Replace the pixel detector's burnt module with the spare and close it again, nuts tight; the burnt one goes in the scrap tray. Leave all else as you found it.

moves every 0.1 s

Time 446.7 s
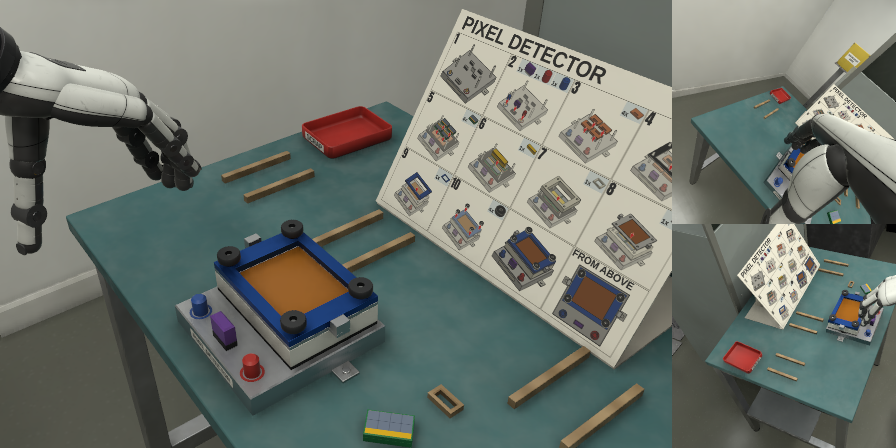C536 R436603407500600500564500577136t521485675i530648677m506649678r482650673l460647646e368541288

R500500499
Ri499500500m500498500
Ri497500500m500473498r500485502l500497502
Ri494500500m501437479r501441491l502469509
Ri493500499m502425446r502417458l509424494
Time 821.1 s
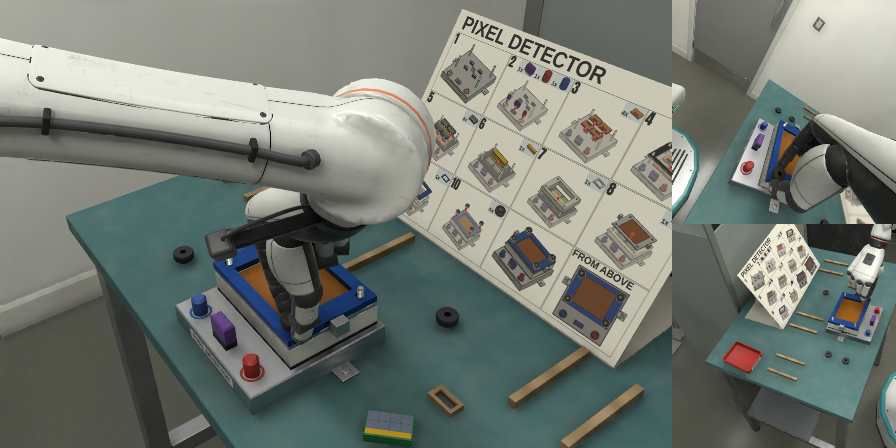C536 R487627389502600500457501590011t523544677i522589679m510564589r485561579l469559572e408540334

Rt500498500i500502500
Rt499494500i499506500m500500503r500499502l500499502
Rt499493500i499507500m500499507r500498506l501498505
Rt499495500m500496508r501495507l501498504
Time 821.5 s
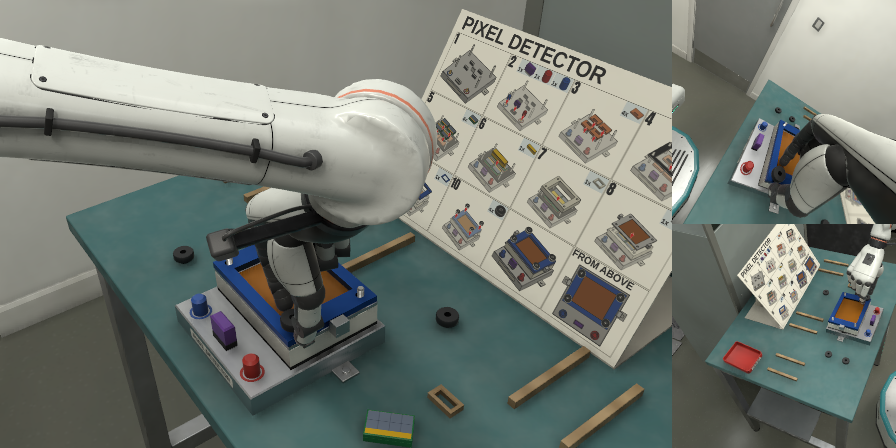C536 R487627389502600500457501590021t522537677i522596679m510563594r486559584l469557576e409540334

Rm499499509r500498508l501498507
Ri500500499m499501506r500500505l500500505
Rm499501506r500501505l500500504
R500499499500503500500m500500503r500500503l500500502
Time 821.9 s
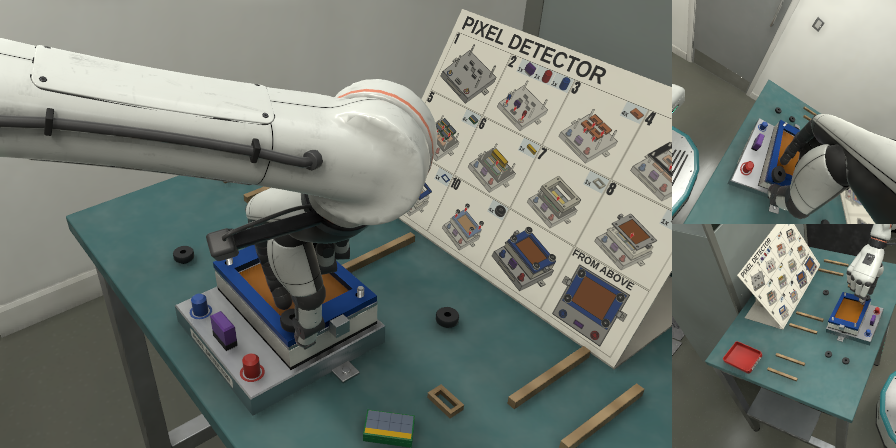C536 R487627389501600500458501591022t522536677i522598678m509562603r486558591l469556582e409540334

R499499500500512501500m500500503r500500503l501499503
R499499500500522501500m500500503r500499502
R499500500500533500500
R499499499500539499500
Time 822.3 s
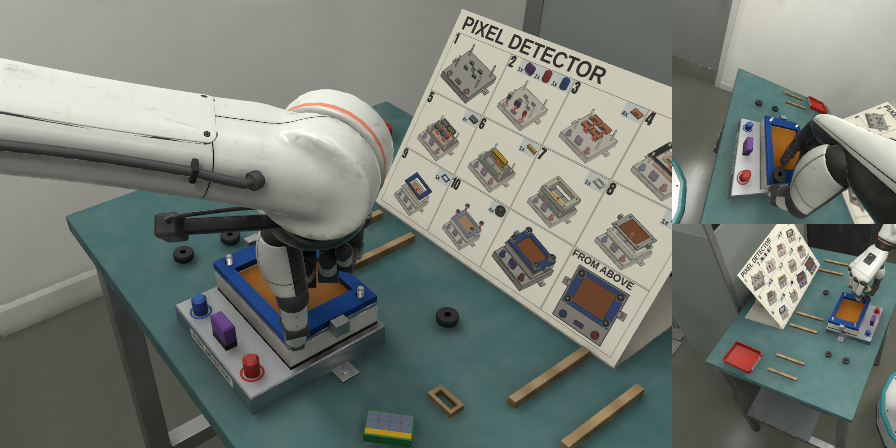C536 R487627389499600499488501599022t522536677i522597678m509561605r486557594l470555584e400540332

R498499499501538498500
R499499500501535498500
R499499500501532498500
R499499500500529498500
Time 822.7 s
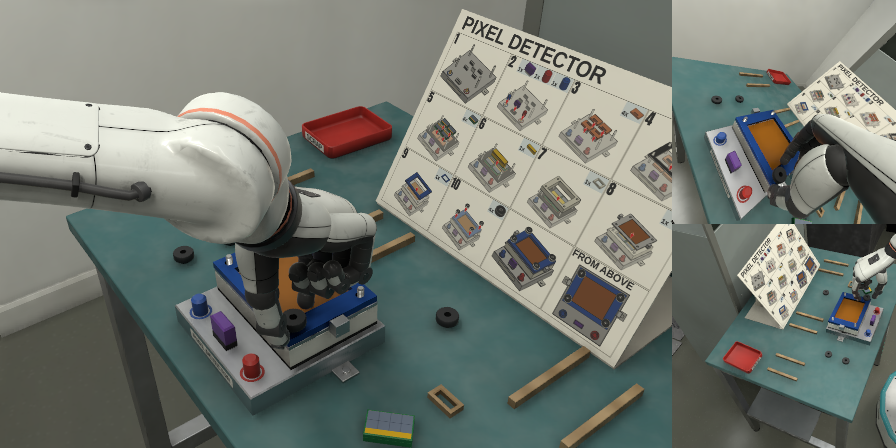C536 R487627389499600499546501589022t522536677i522597678m509561605r486557594l470555584e383542327

R499499499500526498500
R500499500500522499500
R499499500500521499500
R500500500499522499500
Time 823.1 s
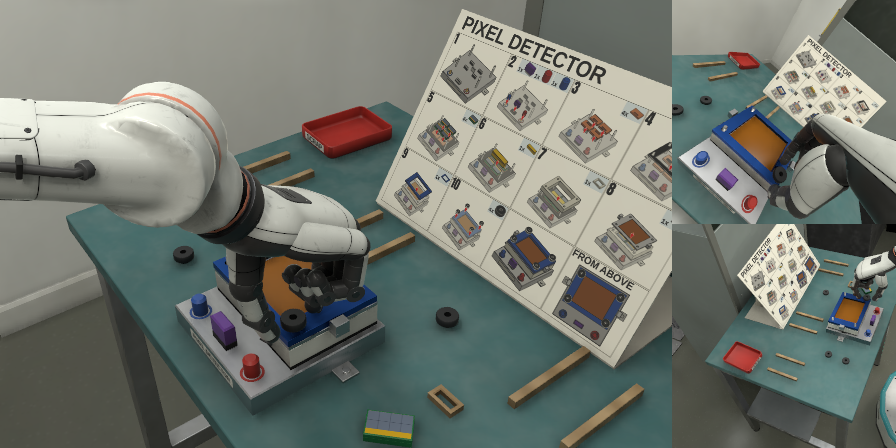C536 R487627389498600500574501567022t522536677i522597678m509561605r486557594l470555584e375544321

R500499500499522499500
R500499501500521499500
R499500500500520499500
R500500500499520499500
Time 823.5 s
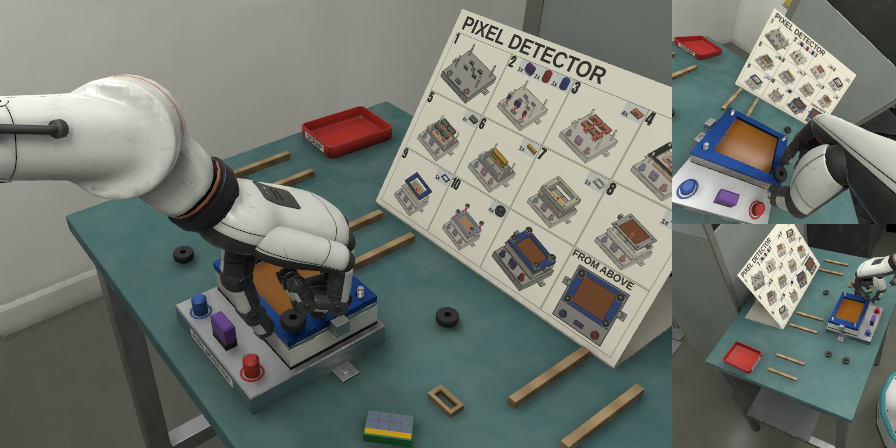C536 R487627389499600501592501540022t522536677i522597678m509561606r486557594l470555584e373545316

R501499500499521499500
R500500500499524499500
R500500500499526500500
R501499500499526500500
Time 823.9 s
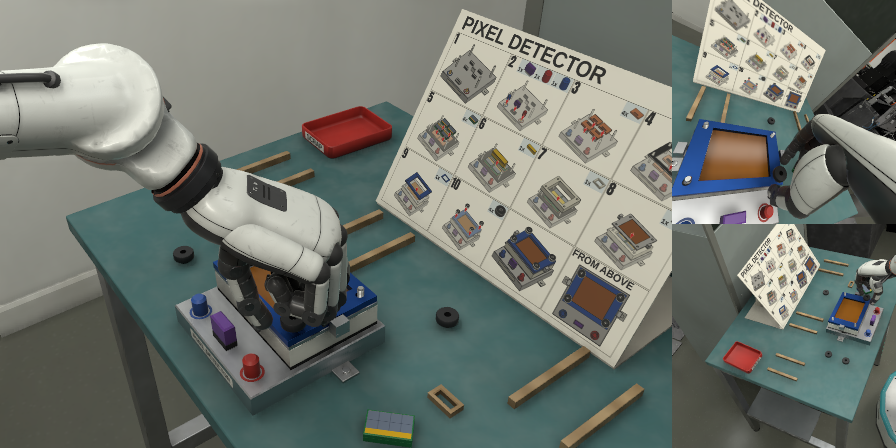C536 R487627389499600501600501504022t522536677i522597678m509561606r486557594l470555584e378545313

R501500500498531500500
R500500500498540500500
R500500501499547500500
R501500501499550501500
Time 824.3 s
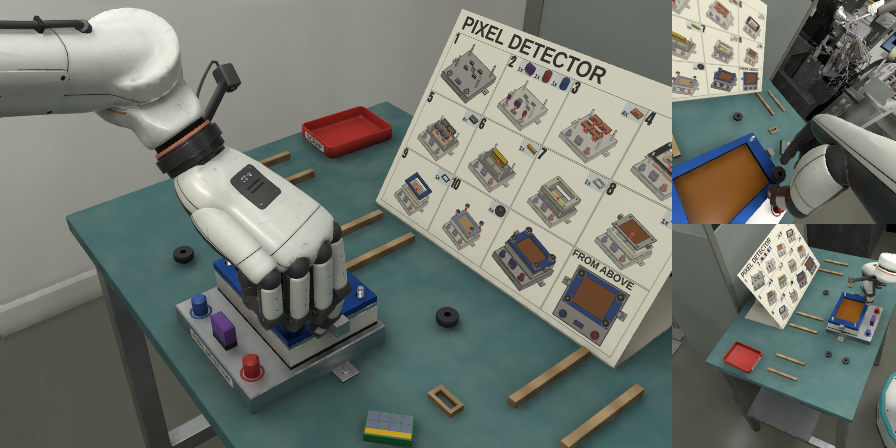C536 R487627389501600502583501444022t522536677i522597678m509561606r486557594l470555584e391541320

R501501501498551502500
R501501501498551502500
R500501500499547501500
R500502500499537501500
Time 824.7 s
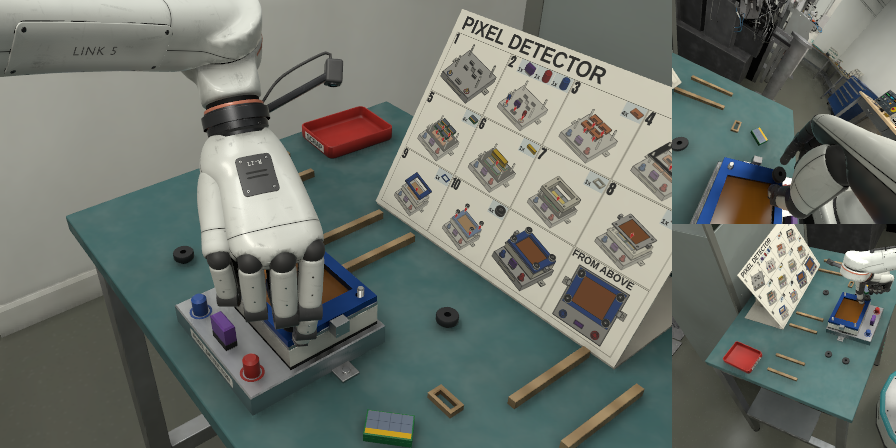C536 R487627389501600502531501405022t522536677i522597678m509561606r486557594l470555584e407540340

R500501499499524502500
R500501499499511502500
R500500499
R500500500500500501500
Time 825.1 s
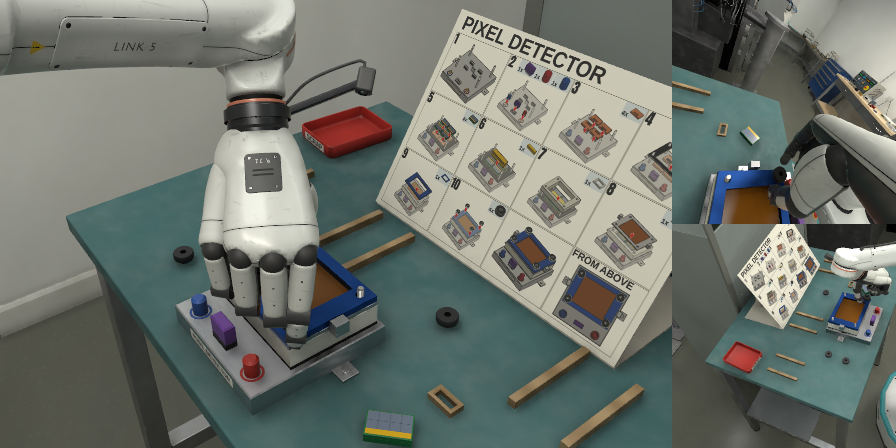C536 R488627389500600500509500400022t522536677i522597678m509561606r486557594l470555584e412542346

Rt500505500i500497500
Ri500496500
Rt499505500
Rt499505500i499496500
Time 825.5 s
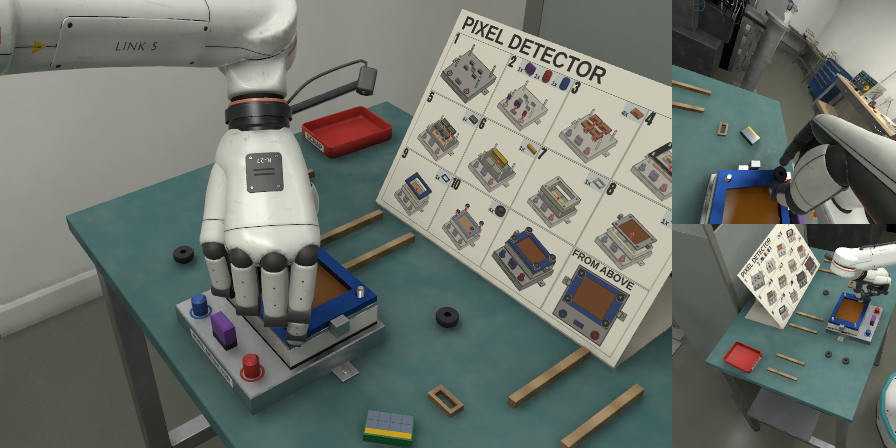C536 R488627389500600500509500400015t521541677i522594678m509561606r486557594l470555584e412542346

Ri500496500
Rt500504500i500496500
Rt500499500i500495500
Rt500499500i500495500
R499499499500498500500t500504499i500498499m500500499
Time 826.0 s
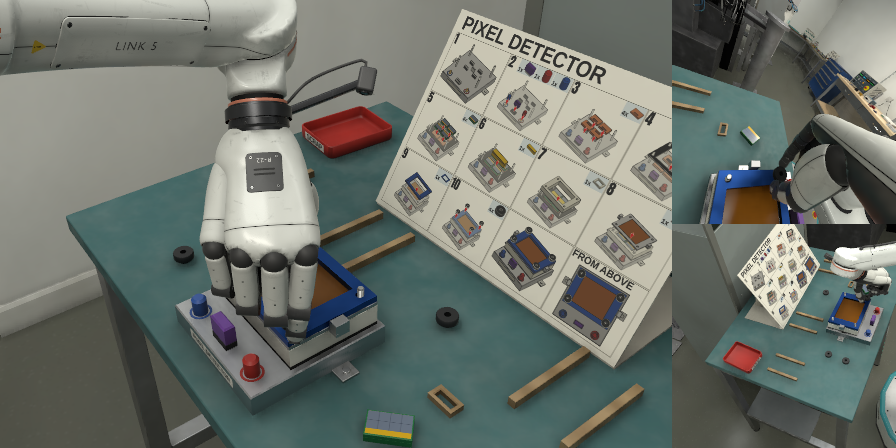C536 R488627389500600500509500400011t521543677i522590678m509561606r486557594l470555584e412542346

R499499499500492500500t501509498i501495498m500500496r500501497l500500497
R499500500500485500500t501511497i501493497m500499495r500500496l501500496
R499499500500477500500t500508498m500500495r500500496l501501496
R499498499500472500500t500508498i501493498m500500495r500500496l501501496
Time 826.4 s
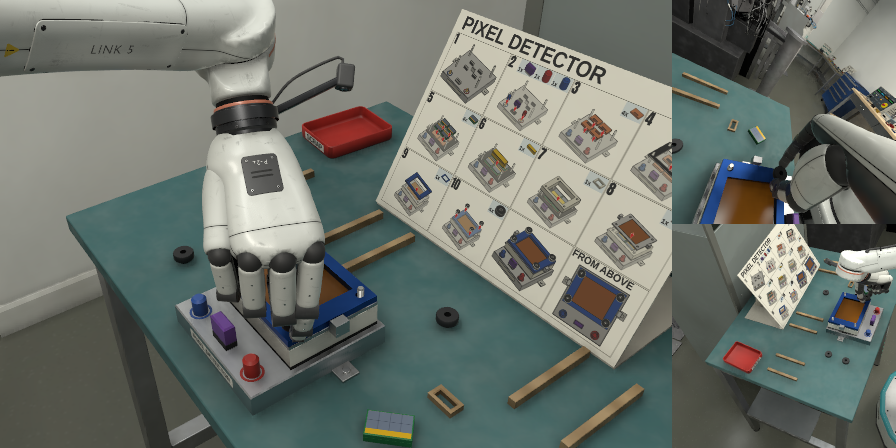C536 R487627389499600500531500405008t522546676i522590677m509561601r486557590l470556581e408541341

R500498499500470499500i501491498m500500495r500500496
R500498500501470499500t499509498m500500496r500501496l500501497
R500498500501470499500m500500496r500501496l500501497
R500499500500470499500m500500496r500501496l500501497
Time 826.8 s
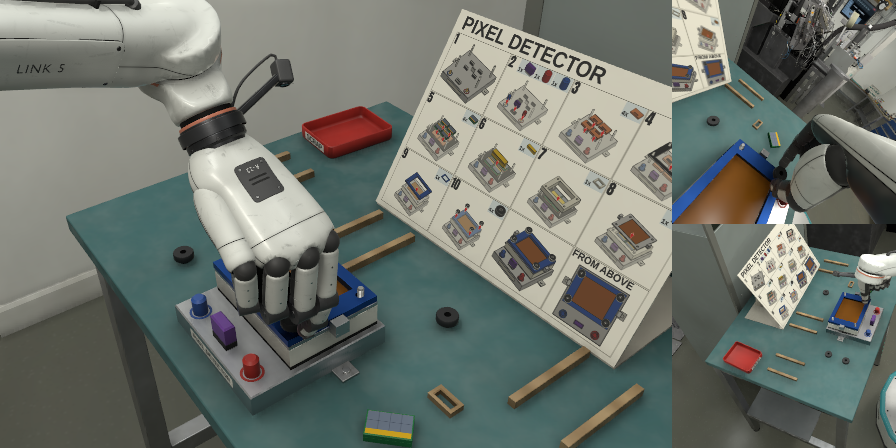C536 R487627389499600500570501429008t522546677i522589678m509562595r486558585l470557576e399540330

R500498500501470499500m500500496r500501496l500501497
R500498499501470500500
R500499499501471499500m500502498r499502498l500501498
R500499499501470499500
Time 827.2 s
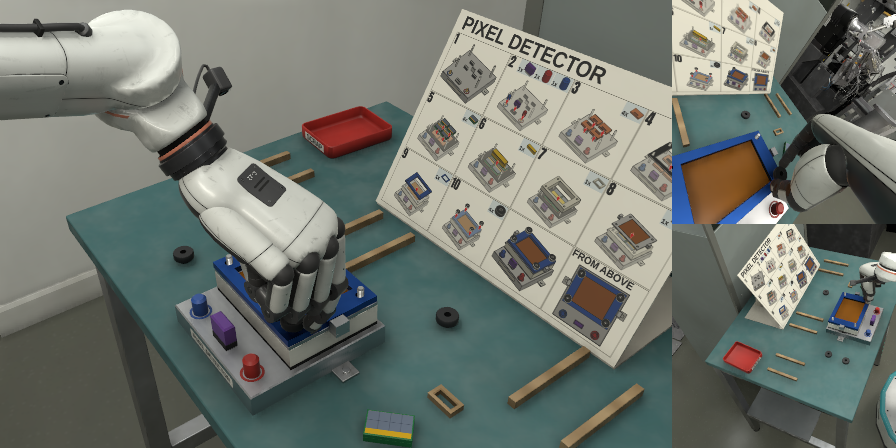C536 R487627389499600499595501468008t521546677i522589678m509562591r486559581l469559573e389541319

R500499498501470499500
R501499498501471499500m500501499r500502498
R501499499501472500500
R500499499501473500500
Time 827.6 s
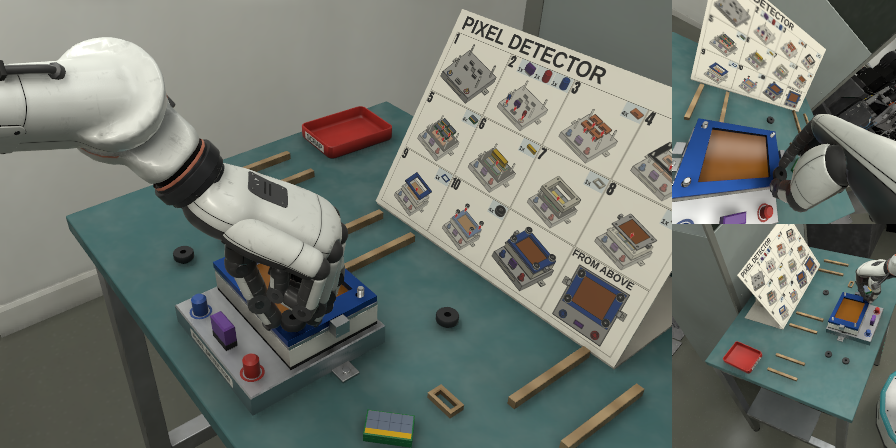C536 R487627389499600498599501513009t522546677i522589678m510564589r486561579l469559572e379544313

R500499499502476500500
R500499499502477500500
R501499499501479500500
R501499499501479500500
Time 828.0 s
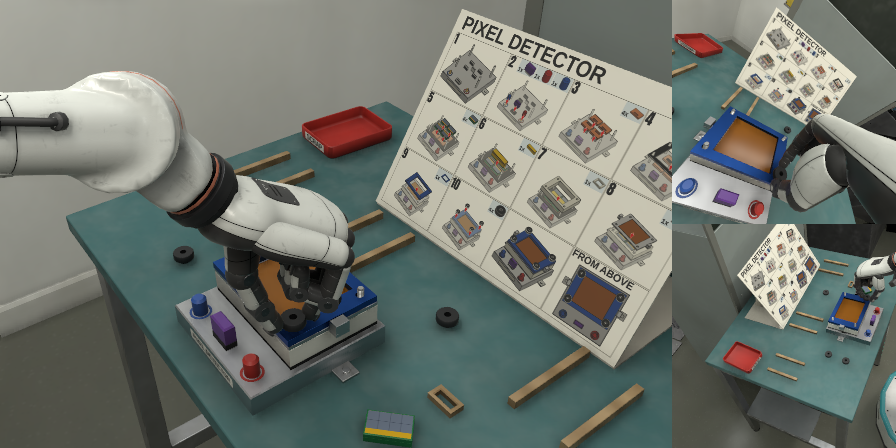C536 R487627389499600499590501544009t522546677i522589678m510564589r486561579l469559572e374545316

R501499500501479500500
R501499500501478500500
R501499500501478501500
R501499500501477501500
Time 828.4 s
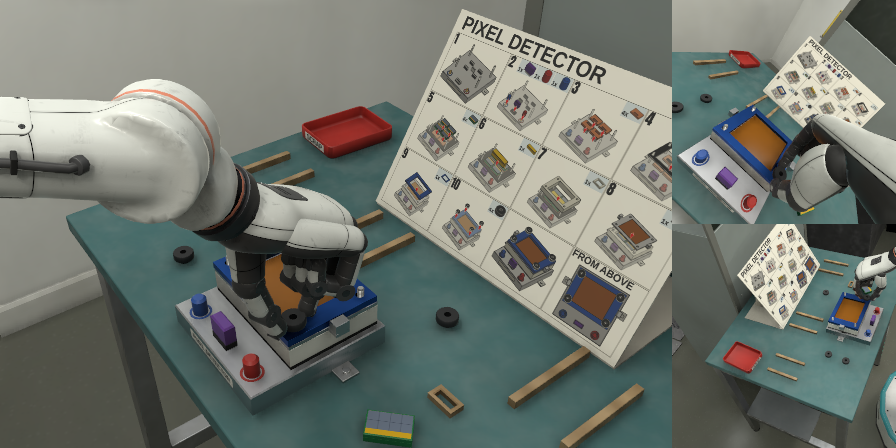C536 R487627389500600498568501574009t522546677i522588677m510564589r486561579l469559572e375544321

R501499500501475501500
R501499501501474501500
R501499501501472501500
R501499500501471502500
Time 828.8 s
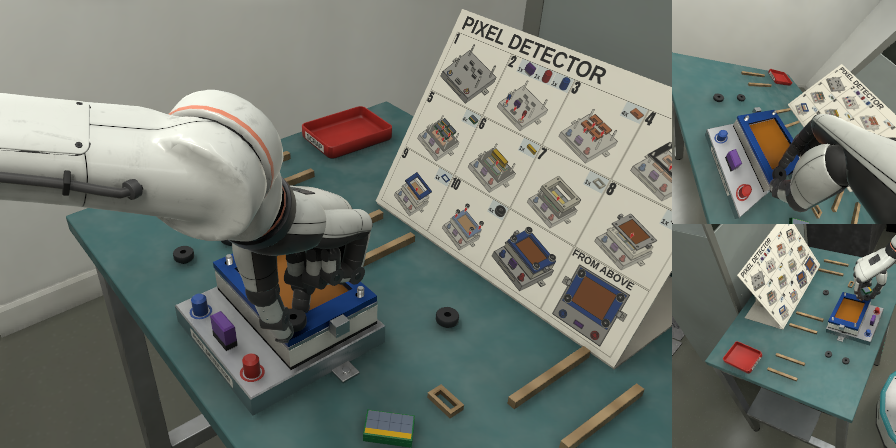C536 R487627389502600499534501594009t522545677i522588677m510564589r486561579l469559572e383542327

R501499500501470502500
R501499501500470502500t498510497
R501499501500470502500
R500499500500470502500
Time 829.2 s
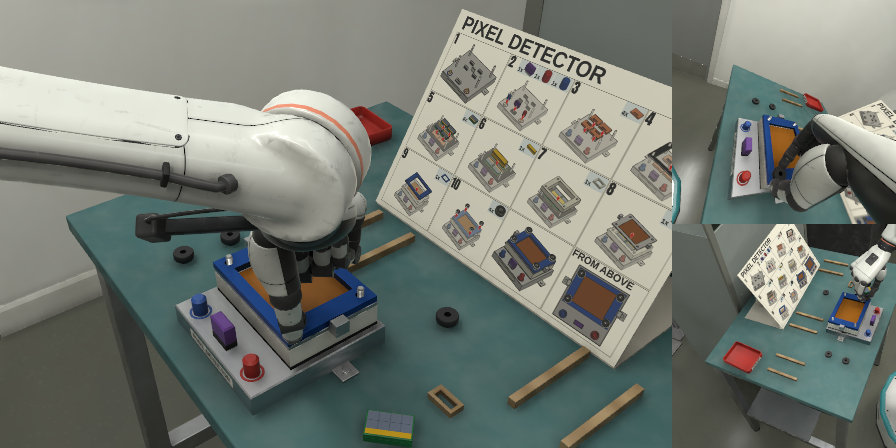C536 R487627389502600499488501599009t522545677i522588677m510564589r486561579l469559572e398540331

R500499500500470502500
R500499500500471502500
R500499501499476503500
R500499501499482502500
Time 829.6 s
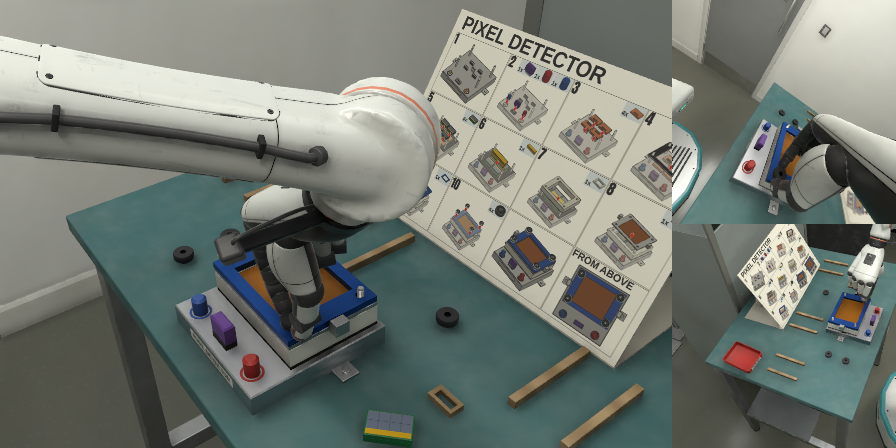C536 R487627388502600500451501587009t522546676i522588678m510564589r486561579l469559572e411540335

R500499501500490502500
R500499501
hold
hold
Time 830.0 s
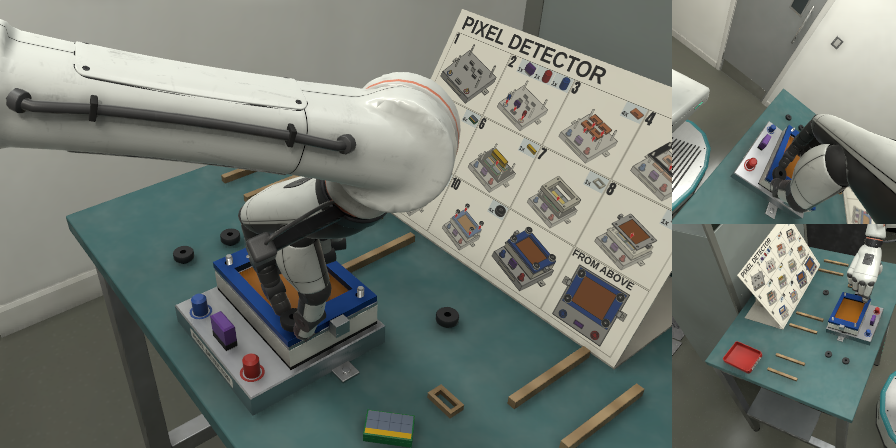C536 R487627388501600500440501580009t522546676i522588677m510564589r486561579l469559572e414541336

Rt499505499i501496499
Rt500501500i500499500
Rt500499500i500501500
Rt500499500i500502500
Rt500498500i500502500
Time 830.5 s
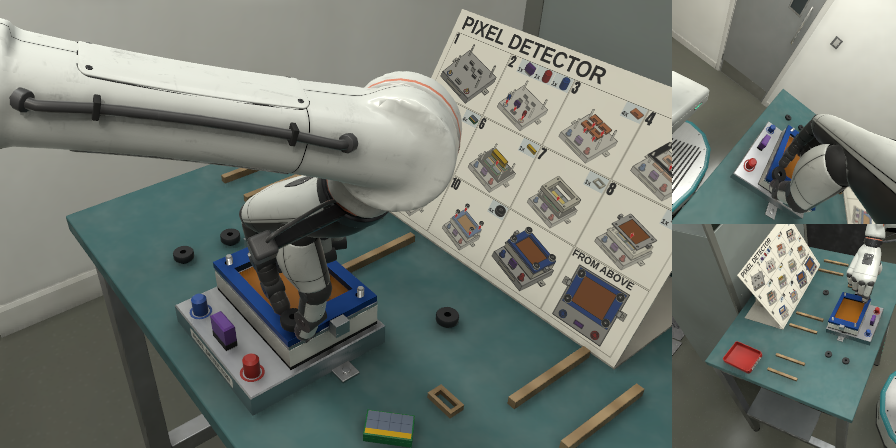C536 R487627388501600500441500581012t522543677i522590678m510564589r486561579l469559572e414541336

Rt500498500i500503500
Rt499492499i499506500m500500503r500499502l500499502
Rt499494499i499504500m500498509r500497509l501497508
Rt499496500m500499506r500498506l500499506
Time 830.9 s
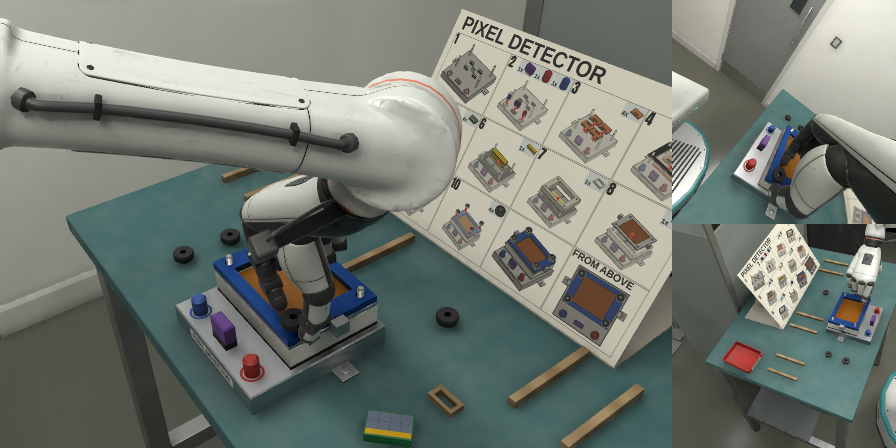C536 R487627389500600500441500581021t521537676i521596678m510563595r486559585l469557577e414541336

Ri500501500m499499509r500496506l500499503
R500500499500505500500m499499508r500497505l500500502
R500499500500514500500m499500507l501500503
R499499500500525500500r500500503l501500502
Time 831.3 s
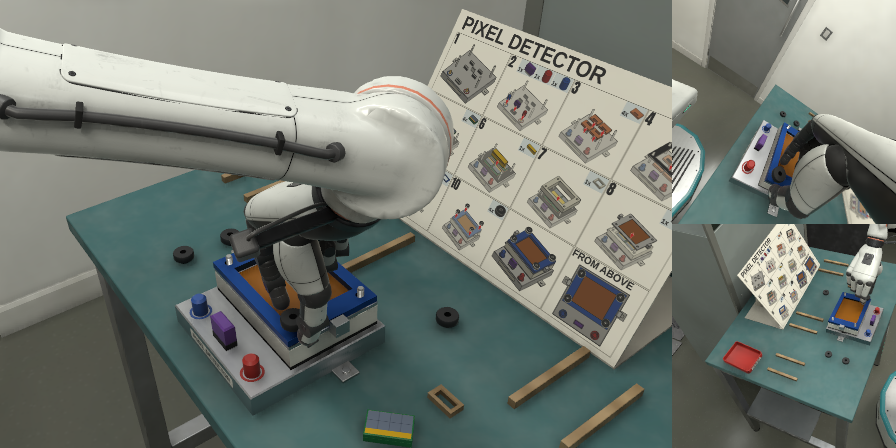C536 R487627389500600499453500588022t521536677i522597678m509562604r486556591l469557581e412541335

R499499500500537499500m500500502r500501502l500500502
R499499499500543499500r500501502l500500502
R499498499501542499500m500500501l500500502
R499499499501539498500
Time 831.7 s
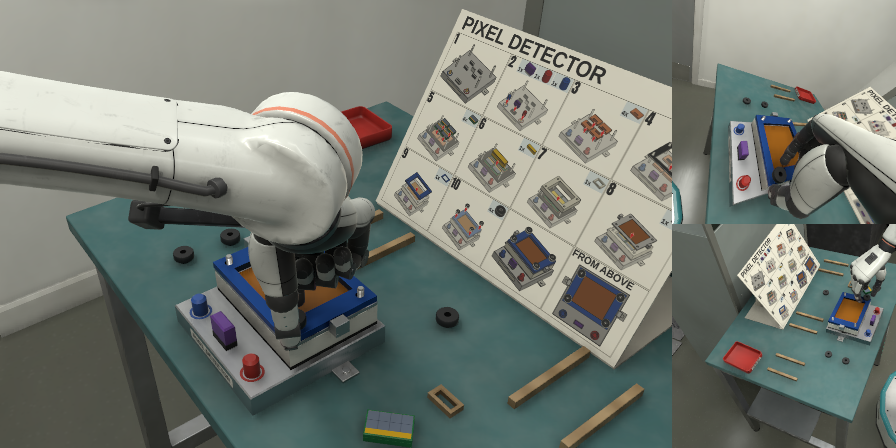C536 R487627389498600499506501600022t521536677i522597678m509561605r486557593l469557583e394540331

R499499500500534498500l501499501
R499499500500530498500
R500499500500527498500l501499501
R500499500500526498500
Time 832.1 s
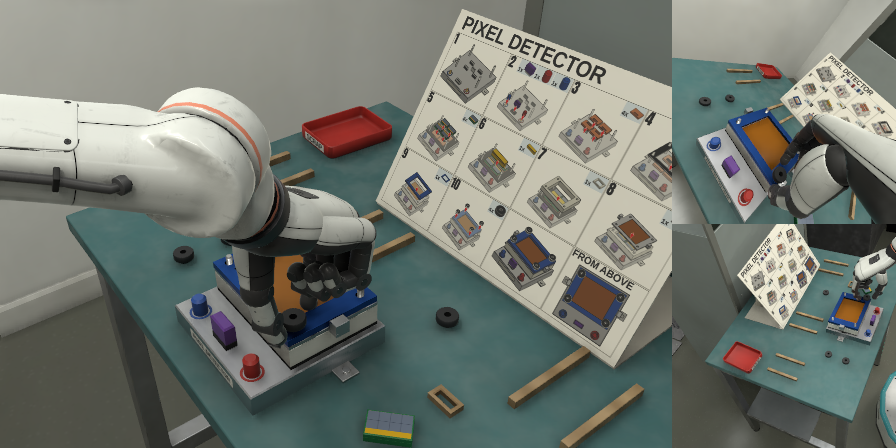C536 R487627389498600499556502583022t521536677i522597678m509561605r486557593l470555584e380542325

R499499500500524498500
R499499500500522498500
R500499500500521498500
R500499500500521499500
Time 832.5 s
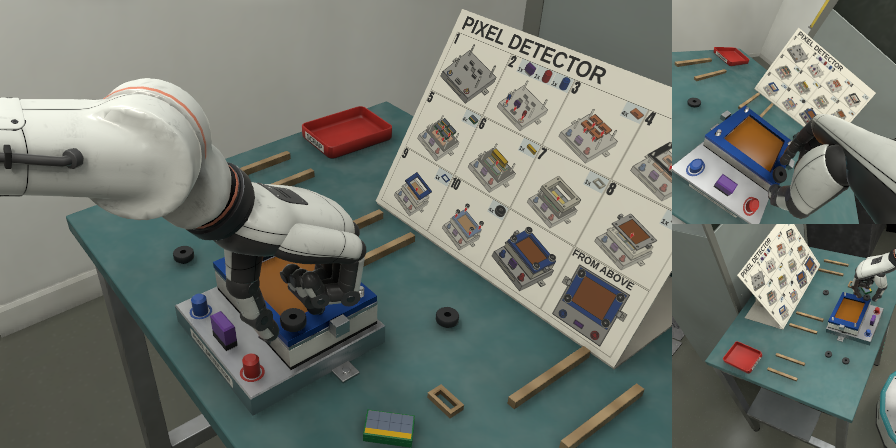C536 R487627389499600500580501560022t521536677i522597678m509561605r486557593l470555584e374545319

R500499500499521499500
R499500500499521499500
R500499500499521499500
R500499500499521500500
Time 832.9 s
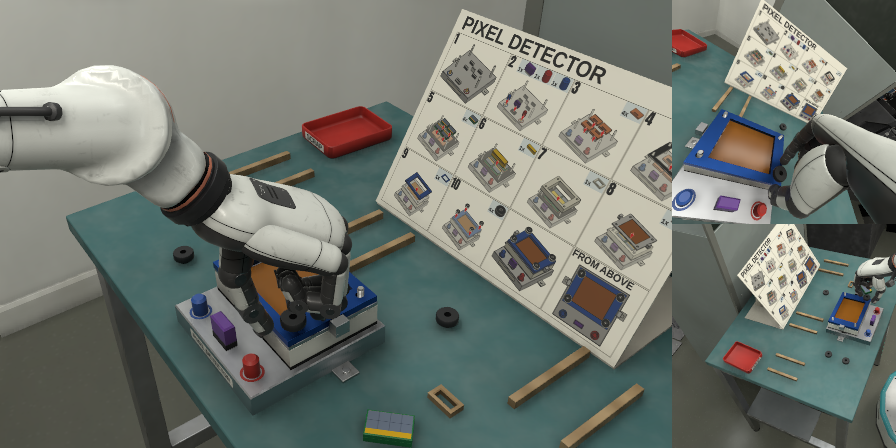C536 R487627389499600500594501534022t521536677i522597678m509561605r486557593l470555584e374546314

R500500501499522500500
R501500501499525500500
R501499500499529499500
R501499500499533499500
